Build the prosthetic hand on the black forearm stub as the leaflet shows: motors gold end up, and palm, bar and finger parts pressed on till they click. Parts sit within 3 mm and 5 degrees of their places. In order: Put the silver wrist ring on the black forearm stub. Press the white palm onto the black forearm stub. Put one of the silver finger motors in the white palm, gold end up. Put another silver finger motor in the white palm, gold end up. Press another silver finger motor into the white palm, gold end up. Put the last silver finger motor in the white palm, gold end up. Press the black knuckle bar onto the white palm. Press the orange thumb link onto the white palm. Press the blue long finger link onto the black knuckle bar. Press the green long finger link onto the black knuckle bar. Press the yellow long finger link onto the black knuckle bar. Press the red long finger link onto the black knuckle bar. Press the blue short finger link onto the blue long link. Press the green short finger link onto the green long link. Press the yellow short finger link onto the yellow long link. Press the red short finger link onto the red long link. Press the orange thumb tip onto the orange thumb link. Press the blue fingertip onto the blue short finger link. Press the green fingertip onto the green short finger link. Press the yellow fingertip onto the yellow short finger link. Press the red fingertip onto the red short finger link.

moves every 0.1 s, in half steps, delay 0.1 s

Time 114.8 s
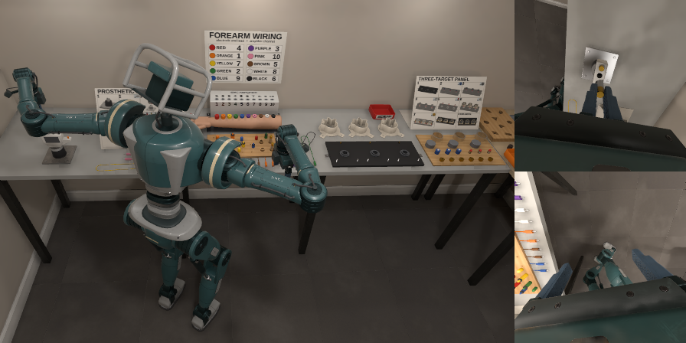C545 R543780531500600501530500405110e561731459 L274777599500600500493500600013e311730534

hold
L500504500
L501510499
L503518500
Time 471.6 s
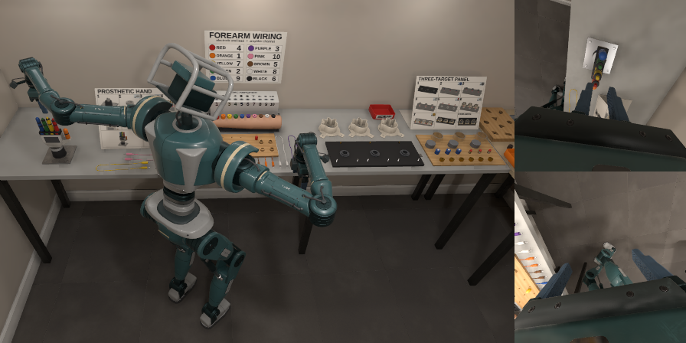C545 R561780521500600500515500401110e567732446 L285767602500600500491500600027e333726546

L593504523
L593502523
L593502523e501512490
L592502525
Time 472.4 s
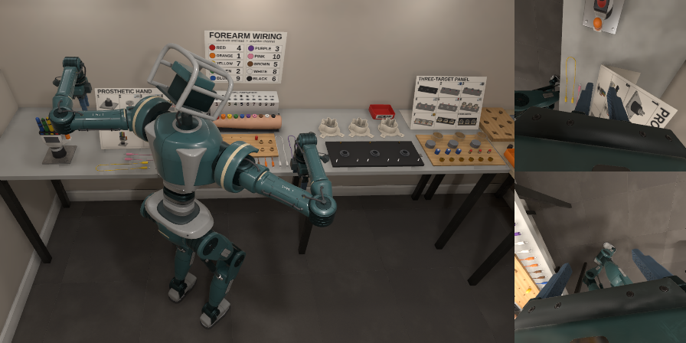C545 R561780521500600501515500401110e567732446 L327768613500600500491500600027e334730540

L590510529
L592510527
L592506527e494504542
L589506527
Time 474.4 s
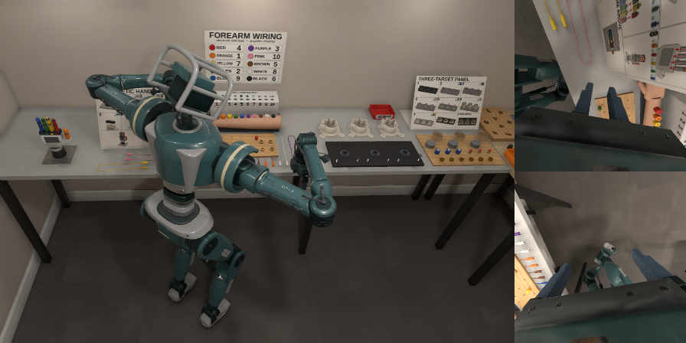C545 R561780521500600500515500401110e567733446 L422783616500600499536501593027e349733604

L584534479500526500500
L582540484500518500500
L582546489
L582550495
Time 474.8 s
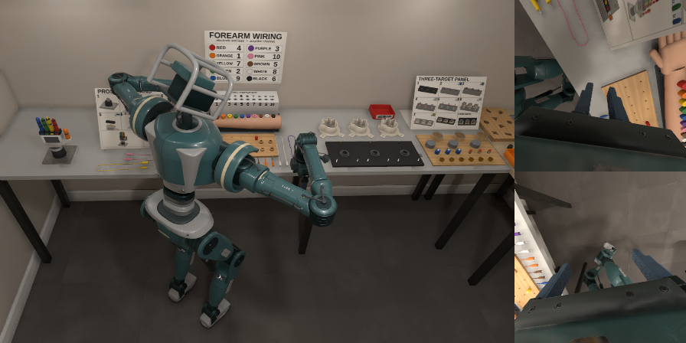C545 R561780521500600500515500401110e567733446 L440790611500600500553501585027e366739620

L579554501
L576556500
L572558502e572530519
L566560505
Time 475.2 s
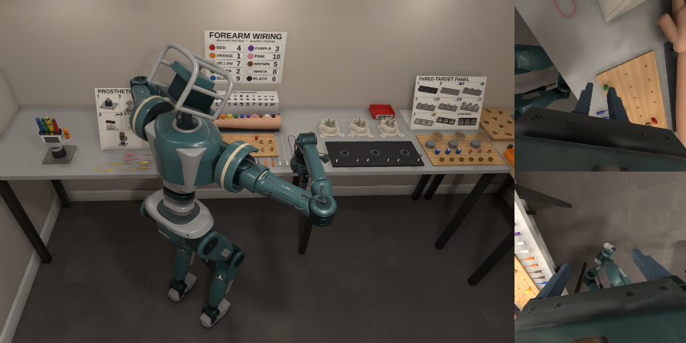C545 R561780521500600500515500401110e567733446 L457801610499600499554501584027e385748628

L551564503
L534566500
L516556502
L504542501
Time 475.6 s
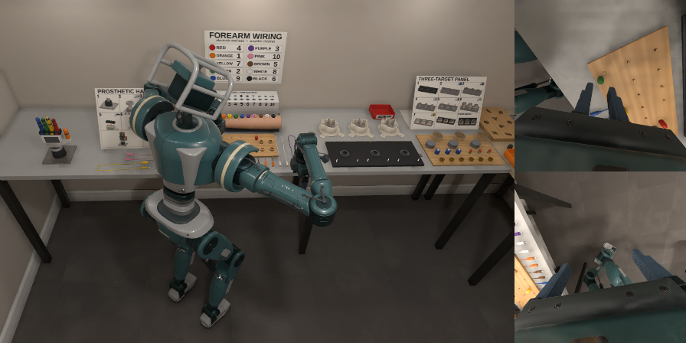C545 R561780521500600500515500401110e567732446 L469815611499600500554501584027e397755630

L501522501
hold
L500500500
hold
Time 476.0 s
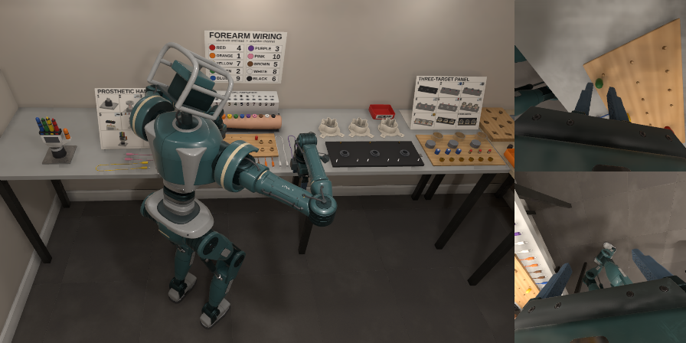C545 R561780521500600500515500401110e567732446 L470821611500600500554500584027e397757629

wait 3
L500502500
L500506500
L500508500500502500500
L501508499
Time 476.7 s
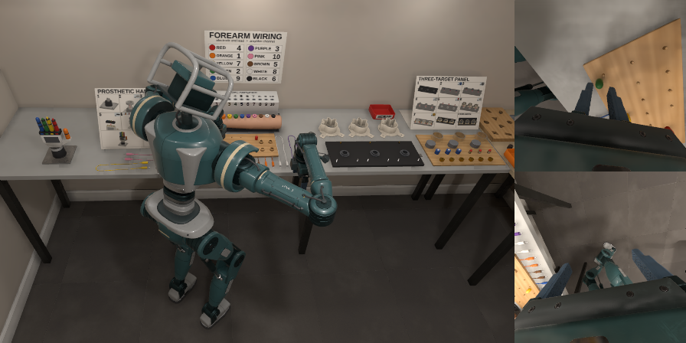C545 R561780521500600500515500401110e567732446 L469821611500600500554500584027e397758629

L500510497
L499510499
L497510500
L499510501
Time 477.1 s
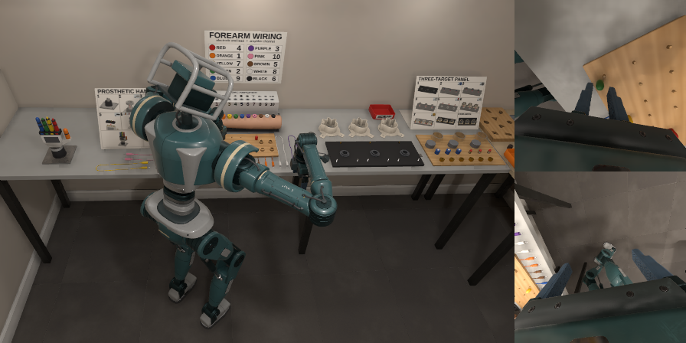C545 R561780521500600500515500401110e567732446 L470823610500600500554500584027e397759628

L500510500
L500510500
L500512500
L500512500
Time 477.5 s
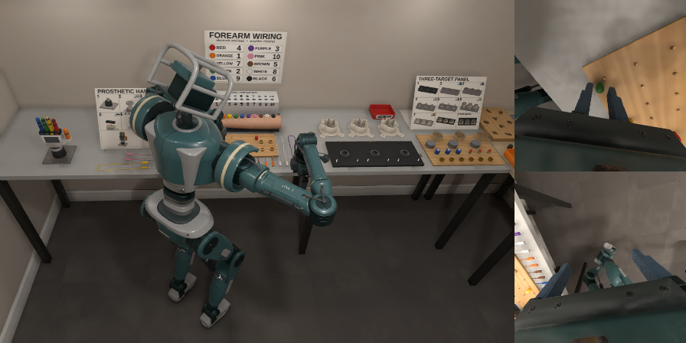C545 R561780521500600500515500401110e567732446 L469825610500600500554500584027e397759628

L500510500
L500508500
L501508499
L501508499
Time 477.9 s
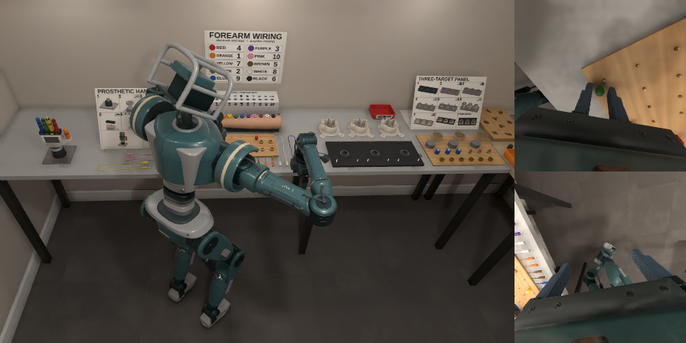C545 R561780521500600500515500401110e567732446 L469828610500600500554500584027e397760628

L500506500
hold
hold
hold
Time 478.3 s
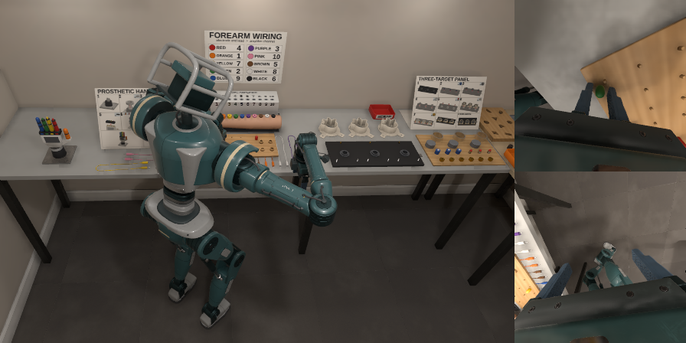C545 R561780521500600500515500401110e567732446 L469829610500600500554500584027e398761628

L500500500500500500473
hold
hold
hold
hold
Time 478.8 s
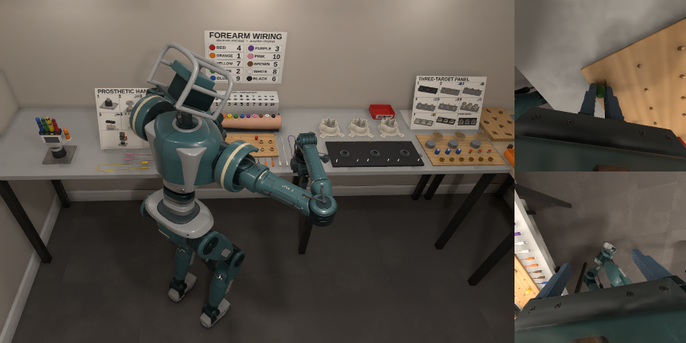C545 R561780521500600500515500401110e567732446 L469829610500600500554500584015e398761628

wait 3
L500496500
L500492500
L501486501
L501482501
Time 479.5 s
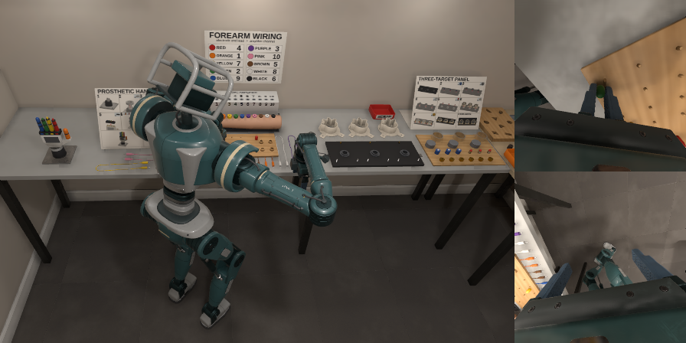C545 R561780521500600500515500401110e567732446 L469828610500600500554500584015e397761628

L500482500
L499484499
L500486500
L501486501
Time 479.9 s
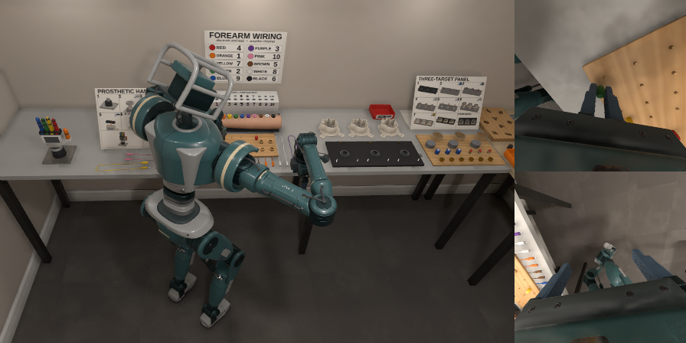C545 R561780521500600500515500401110e567732446 L469824610500600500554500584015e397759628

L500478503
L499464501
L493448501
L483436500500498500500
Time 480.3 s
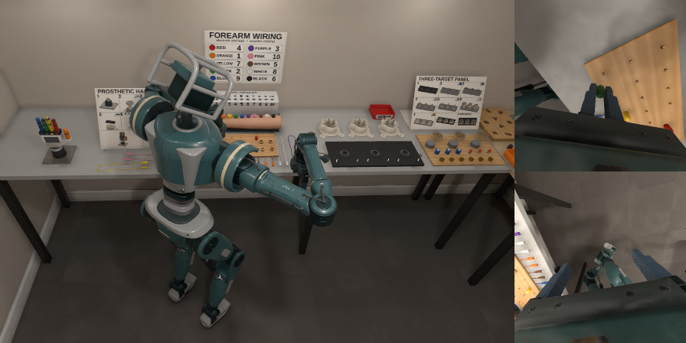C545 R561780521500600500515500401110e567732446 L469818611500600500554500584015e397757629

L463430497500492500500
L443430497500486500500
L429436497499484501500
L424442497499484501500
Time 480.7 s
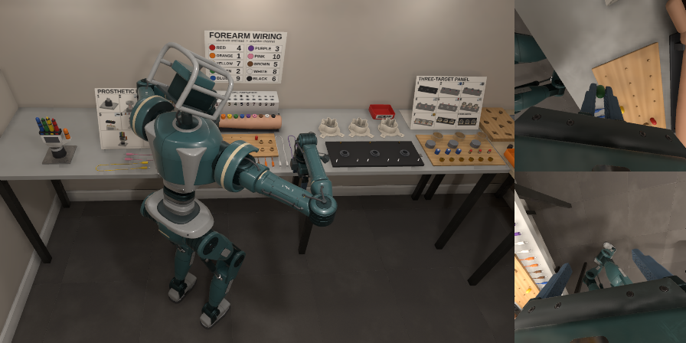C545 R561780521500600501515500401110e567732446 L460803610501600500548499587015e389750629

L421444494499484501500
L421444494500484500500
L422446498500482500500
L421448502499482501500
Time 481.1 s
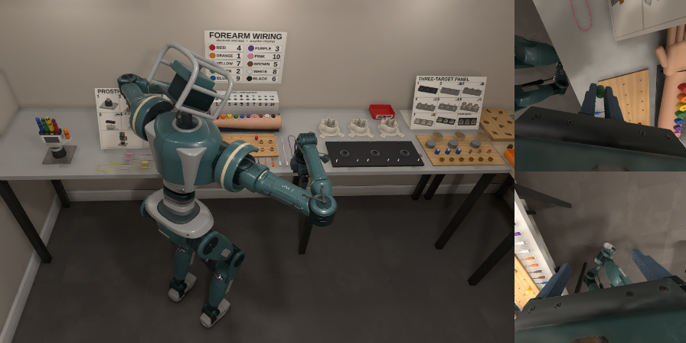C545 R561780521500600501515500401110e567732446 L443791609501600500538499593015e372742623

L418450508499482501500
L416452512499482501500
L415456516500482500500
L415462519500482500500e431478410
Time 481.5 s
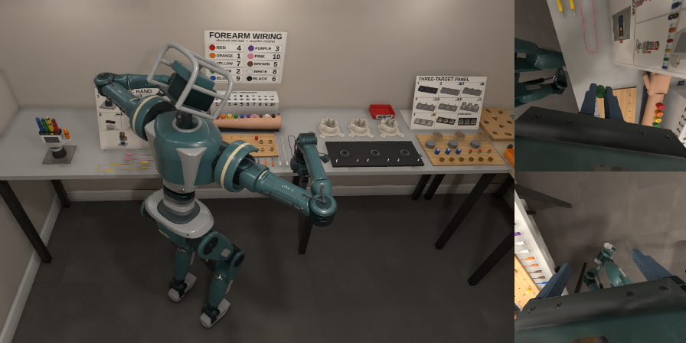C545 R561780521500600501515500401110e567732446 L426780611501600500525500597015e353733609

L414466523499482501500
L411470529499482501500
L411472532501482501500
L412474531501482501500e471494425
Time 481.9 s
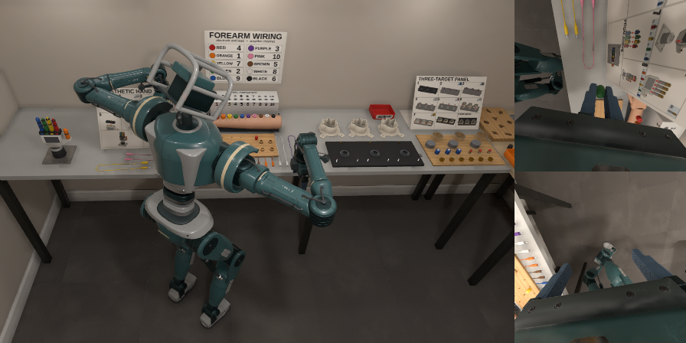C545 R561780521500600500515500401110e567733446 L407773617501600499511501599015e340729590

L412478528501482501500
L411482526499482501500
L407484519499482501500
L402488512500484500500
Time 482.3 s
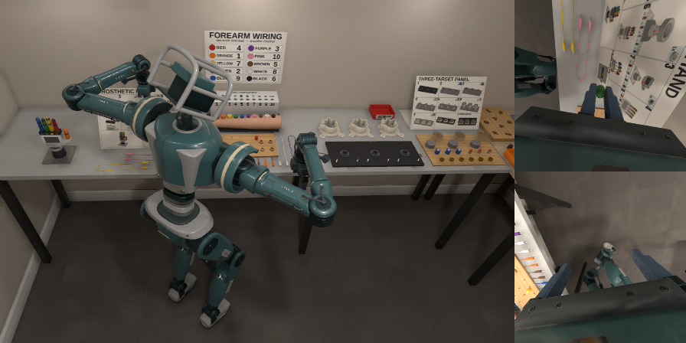C545 R561780521500600501515500401110e567733446 L388769623501600499498501600015e334727574

L402488504e492480429
L405490498
L407494488
L405498481
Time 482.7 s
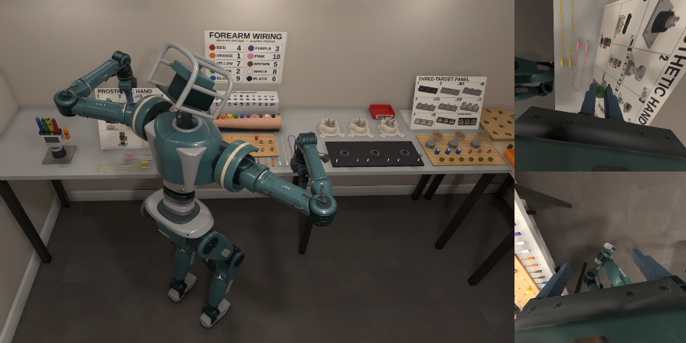C545 R561780521500600501515500401110e567732446 L367766623501600500493500600015e332724560

L407500477
L407502477e505508451
L407500477
L405498478
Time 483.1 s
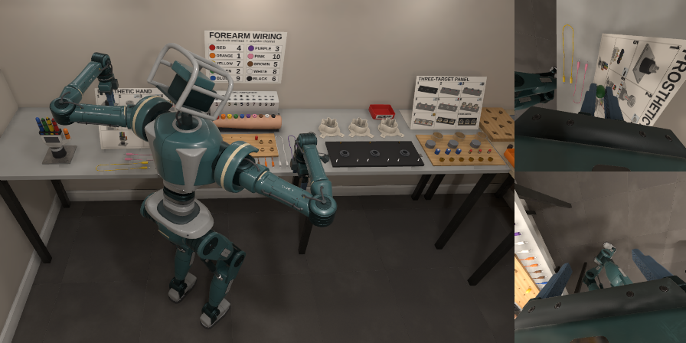C545 R561780520500600500515500401110e567733446 L347767619501600500493500600015e333725547

L407498477
L408500475
L407502474e503506483
L405504473
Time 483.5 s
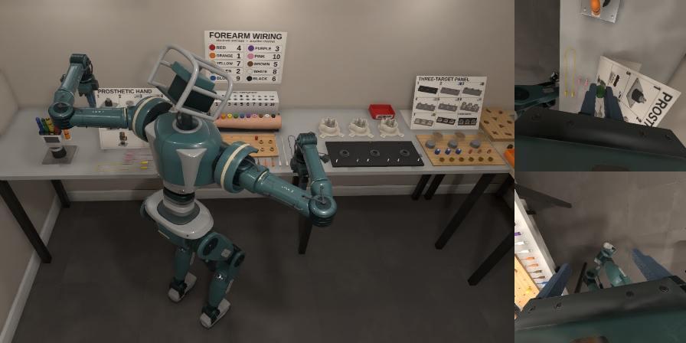C545 R561780521500600501515500401110e567733446 L327766614501600500493500600015e334725541

L405504473
L407502474
L407500477
L407500477
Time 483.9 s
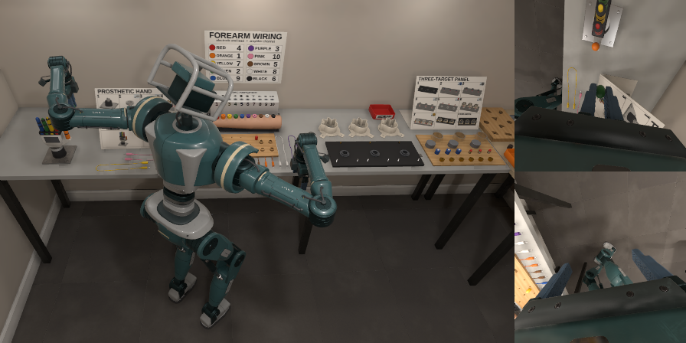C545 R561780521500600501515500401110e567733446 L307767608502600500493500600015e334725539

L405502475
L405504475e496502530
L412504477
L425504481500500503500
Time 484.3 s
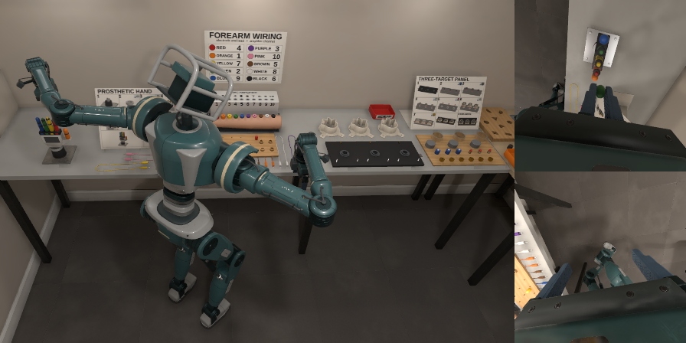C545 R561780521500600501515501401110e567733446 L287767602502600500493500600015e333725545

L441502485
L458502491
L477502497
hold
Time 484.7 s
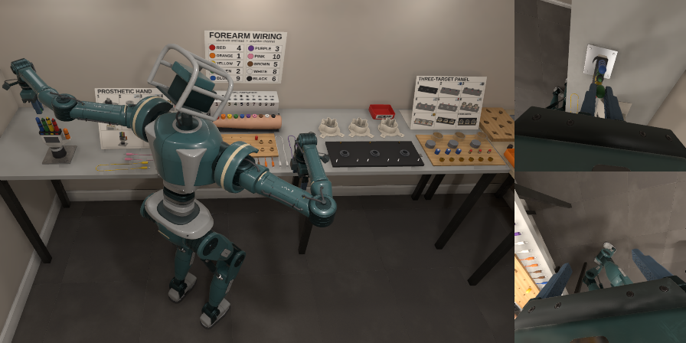C545 R561780521500600501515500401110e567733446 L275768599501600500493500600015e333724552

hold
hold
hold
L500502500
L500506500500498500500
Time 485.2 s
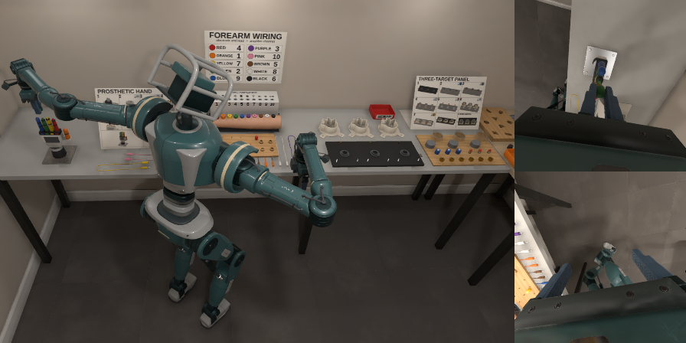C545 R561780521500600500515500401110e567733446 L275768600500600500493500600015e333724553

L500512500
L501516499
L501516499
L501516501
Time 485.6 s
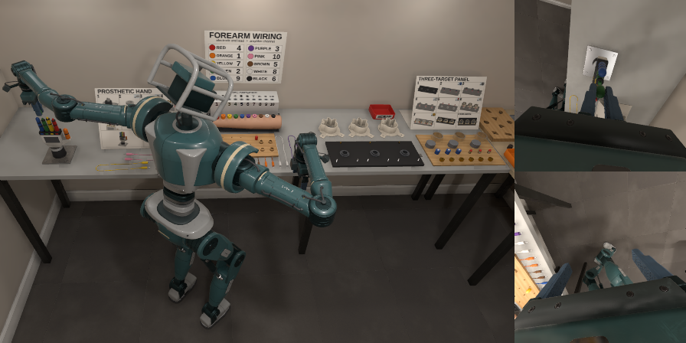C545 R561780521500600500515500401110e567733446 L275771599500600500492501600015e333725552

L501514501
L500510500
hold
hold
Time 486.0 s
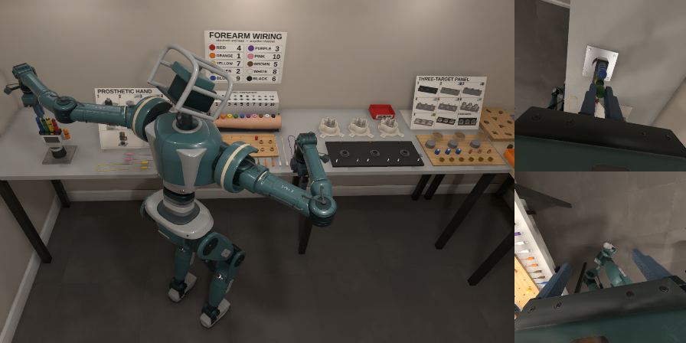C545 R561780521500600500515500401110e567733446 L275773599500600500492500600015e332726552

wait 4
L500502500
L500504500
L501504499
L501504499
L501506499
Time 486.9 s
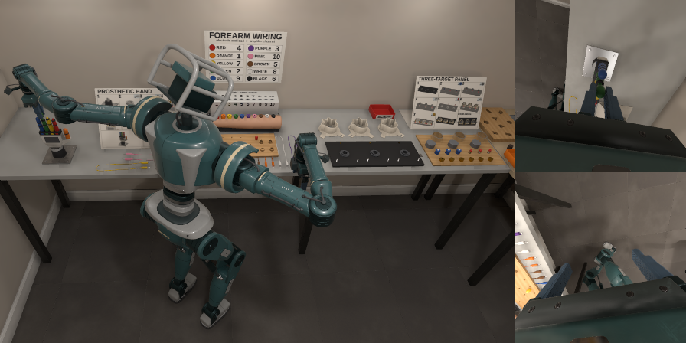C545 R561780521500600500515500401110e567733446 L275774599500600500492500600015e332727551

L500506500
L500506500
L500506500
L500506500
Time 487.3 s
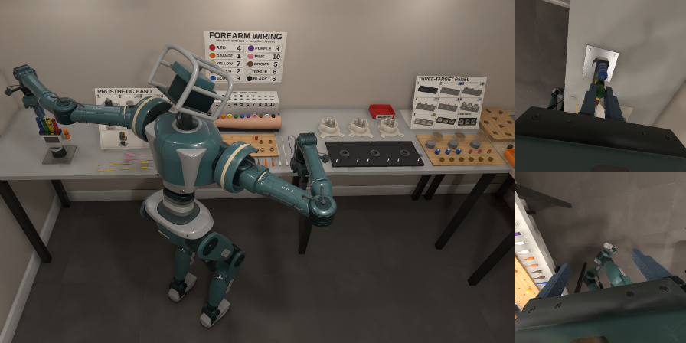C545 R561780521500600500515500401110e567733446 L276775599500600500492500600015e332727551

L500506500
L500508500
L501508501
L501510501
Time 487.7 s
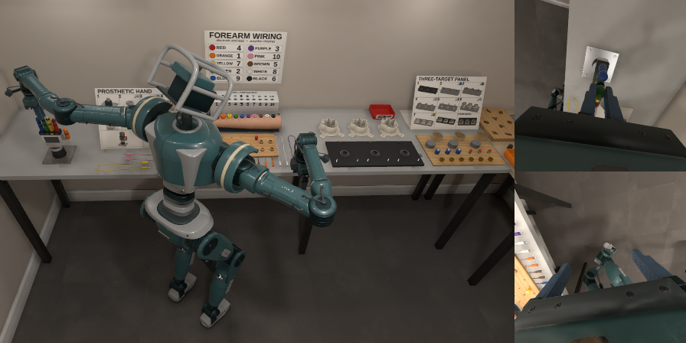C545 R561780521500600501515500401110e567733446 L275776599500600500492500600015e332728551

L501512501
L503512500
L500500500
hold
